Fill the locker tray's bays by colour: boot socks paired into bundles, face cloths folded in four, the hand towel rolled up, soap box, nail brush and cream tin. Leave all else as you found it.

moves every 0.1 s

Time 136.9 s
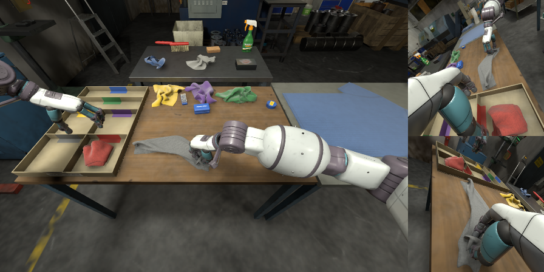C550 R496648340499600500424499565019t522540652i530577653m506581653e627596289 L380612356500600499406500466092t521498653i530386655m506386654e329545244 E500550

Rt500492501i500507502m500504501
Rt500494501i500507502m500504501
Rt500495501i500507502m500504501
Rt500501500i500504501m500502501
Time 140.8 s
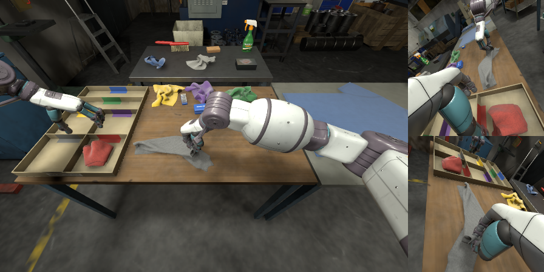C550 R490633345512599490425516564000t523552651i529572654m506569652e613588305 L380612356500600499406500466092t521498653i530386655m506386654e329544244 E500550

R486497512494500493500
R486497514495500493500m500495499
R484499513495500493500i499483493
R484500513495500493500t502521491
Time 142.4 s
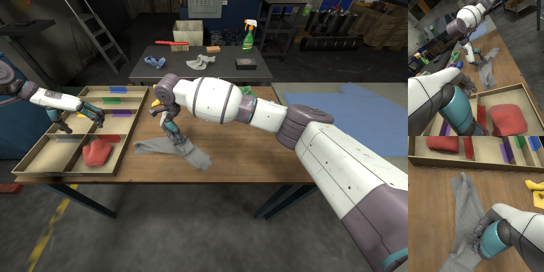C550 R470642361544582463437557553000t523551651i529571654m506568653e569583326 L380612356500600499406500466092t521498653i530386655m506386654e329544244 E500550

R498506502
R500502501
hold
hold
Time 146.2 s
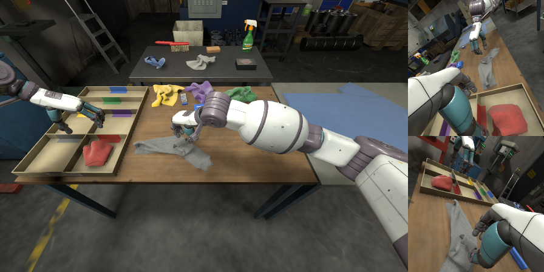C550 R479628354492599506422490562034t521531653i530585655m506585655e613593303 L380612356500600499406500466092t521498653i530386655m506386654e329544244 E500550

R525504479498500498500t500499500
R530506474498501497500i500501500m500501500e527494483
R530508474498501497500
R527509477497501497500t500499500i500501500m500501500
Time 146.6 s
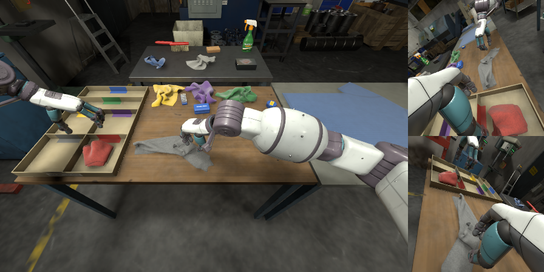C550 R490630345495600505423493563036t521530653i530586655m506586655e623591296 L380612356500600499406500466092t521498653i530386655m506386654e329544244 E500550

R522510481497501497500i500501500m500501500
R517512485497501497500
R512513489497501497500
R508514493
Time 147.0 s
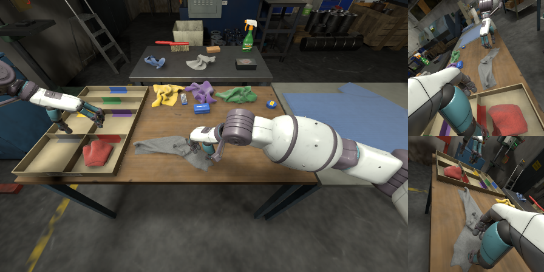C550 R497635338499600501424498564037t521529653i530587655m506587655e629591291 L380612356500600499406500466092t521498653i530386655m506386654e329544244 E500550

R505515496
R504516497
R504517498
R503518498
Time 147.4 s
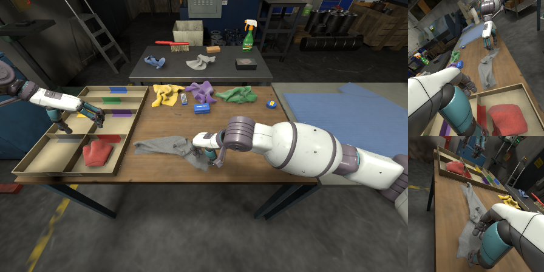C550 R499641336500600500424500565037t521529653i530587655m506587655e630593288 L380612356500600499406500466092t521498653i530386655m506386654e329544244 E500550

R502515499e501502497
R501512499e500501499
hold
hold
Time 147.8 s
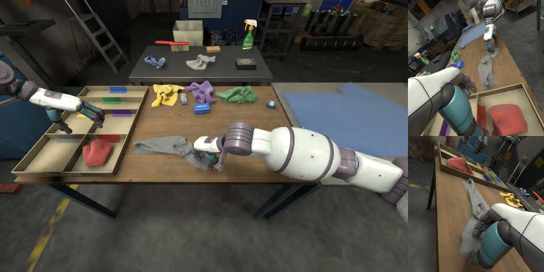C550 R500646336500600500424500565037t521529653i530587655m506587655e631594286 L380612356500600499406500466092t521498653i530386655m506386654e329544244 E500550

hold
R500500500
hold
R500501500
R500502500
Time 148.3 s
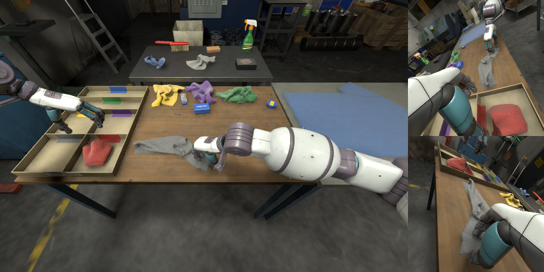C550 R500646336500600500424500565037t521529653i530587655m506587655e631594286 L380612356500600499406500466092t521498653i530386655m506386654e329544244 E500550

R500503500
R500504500
R500504500
R500503500
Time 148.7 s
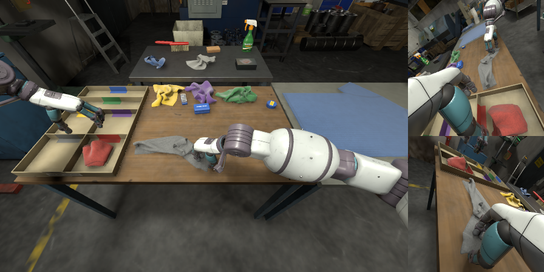C550 R500647336499600500424499565037t521529653i530587655m506587654e630595286 L380612356500600499406500466092t521498653i530386655m506386654e329544244 E500550

R500503500
R500504500500500499500
hold
hold
R501503500t500501500
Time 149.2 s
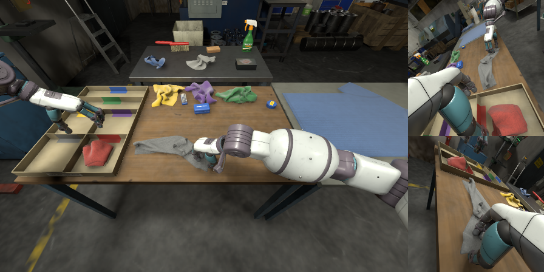C550 R500647336500600501424499565036t521529653i530586654m506587654e630595286 L380612356500600499406500466092t521498653i530386655m506386654e329544244 E500550

Rt501505500i500498500m500499500
Rt500501500i500499500
Rt500503500i500498500
Rt501510498i500493499m500496499
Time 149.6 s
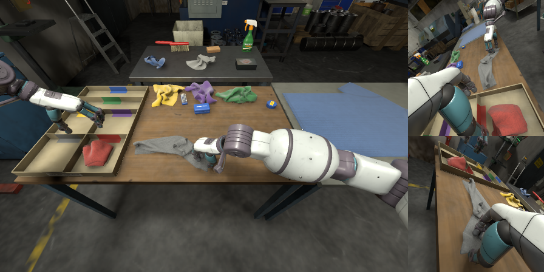C550 R500647336500600501424499565032t521533653i530586654m506586654e630595286 L380612356500600499406500466092t521498653i530386655m506386654e329544244 E500550

Rt502520495i500486497m500493498
Rt502525492i500483495m500491497
Rt501516495i500488497m500493499
R500502500t500503500i500497500
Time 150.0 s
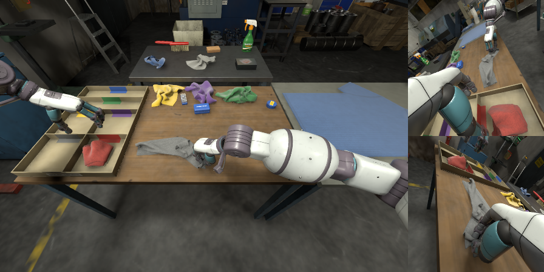C550 R500648336500600500424500565001t523553648i530572652m506576652e630595286 L380612356500600499406500466092t521498653i530386655m506386654e329544244 E500550

Rt500496502i500500501m500500501
R500502500t499495502i500501501m500501501
R500503500t499494502i500502501
Rt499494503i500503502m500501502
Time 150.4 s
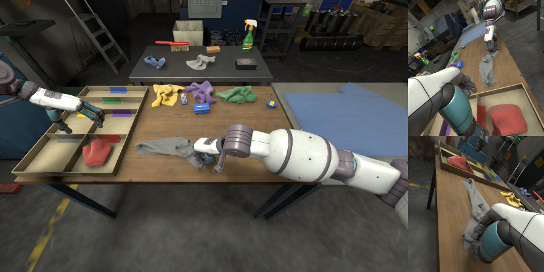C550 R500648336500600501424500565006t522547650i530572652m506576652e630595286 L380612356500600499406500466092t521498653i530386655m506386654e329544244 E500550

Rt500495502i500504502
Rt500495502
Rt500494501i500505501m500503501
Rt500493501i500506501
R500503500t500493501m500503501
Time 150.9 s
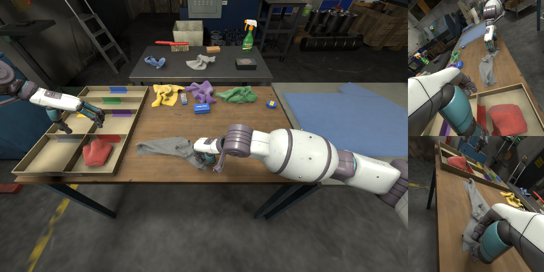C550 R500648336500600501424500565012t522543652i530574653m506576653e630595286 L380612356500600499406500466092t521498653i530386655m506386654e329544244 E500550

Rt500493502i500506502m500503502
Rt500494502m500503502
Rt500499501i500501501m500500501
Rt500504499m500499500
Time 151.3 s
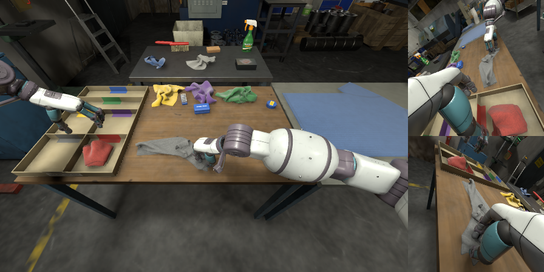C550 R500647336500600501424500565018t521538653i530577654m506577654e630595286 L380612356500600499406500466092t521498653i530386655m506386654e329544244 E500550

R501503500t501511498i500495499m500497499
Rt501514496i500493498m500496498
Rt502517494i500489496m500494497
Rt501515494i500490496m500494498
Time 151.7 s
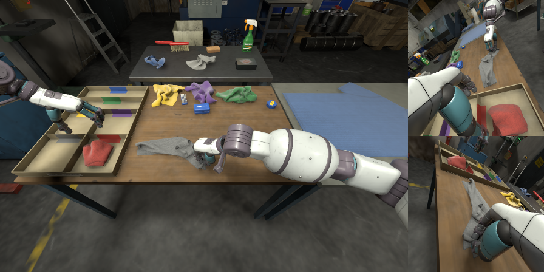C550 R500648336500600500424500565000t523552650i530571652m506572652e630595286 L380612356500600499406500466092t521498653i530386655m506386654e329544244 E500550

R500502500t501511496
Ri499493498
R500503500t501509497
Rt501507497m500499500
Rt501506499i500495499
Rt501504499i500496499m500500501
Rt501512496i500491497m500497499
Rt502515495i500489497m500496499
Rt502517493i500487495m500495498
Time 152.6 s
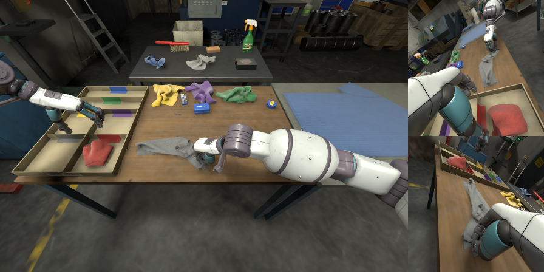C550 R500648336500600501424500565000t522552651i530570653m506569652e630595286 L380612356500600499406500466092t521498653i530386655m506386654e329544244 E500550

Rt502518492i500486495
Rt502519492m501495498
R500503500
Ri499486495
Rt502519492
hold
Rt502520492i500485494m500495498
hold
R500500500500500500500
R500498499
